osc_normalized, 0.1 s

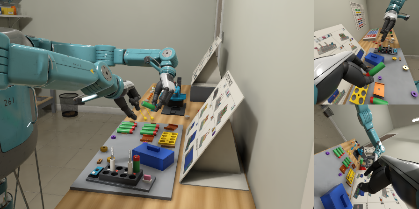R 516 -8 175, 40 31 -86, 14 91 40, 14, tips 15 26 124, 15 68 125, 6 43 74. L 572 166 138, -44 -25 -87, -50 87 0, 5, tips 15 -32 124, 16 -60 126, 7 -45 63. Camera 611 -827 442, -3 96 -28, 100 4 2

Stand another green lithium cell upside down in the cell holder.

[-0.006, 0.087, 0.001, 0.062, -0.062, -0.044, 0.70, 0.000, 0.000, 0.000, 0.000, 0.000, 0.000, 0.000, 0.000, 0.000, 0.000, 0.000, 0.000, 0.000, 0.000, 0.000, 1.00, 0.000, 0.000, 0.000, 0.000, 0.000, 0.000, 0.000, 0.000, 0.000]
